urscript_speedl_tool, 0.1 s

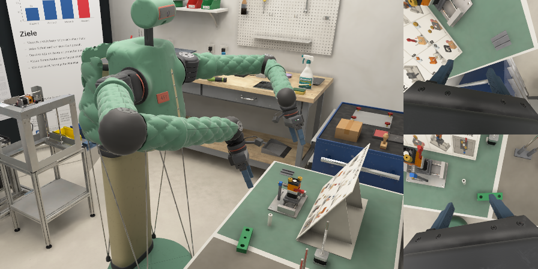R 186 700 1150, 38 91 -18, -14 -14 -98, 81. L 452 700 1495, 32 92 -23, -14 29 95, 77. Base. Camera 900, 0 41 91, 100 -1 0

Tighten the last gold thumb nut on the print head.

speedl(in_tool([0.000, 0.004, 0.003, 0.00, 0.00, 0.00]), a=5) # right
rq_move(68) # right
speedl(in_tool([-0.012, 0.029, -0.009, 0.06, -0.06, -0.18]), a=5) # left
rq_move(76) # left
set_base([0.000, 0.000, 0.00])
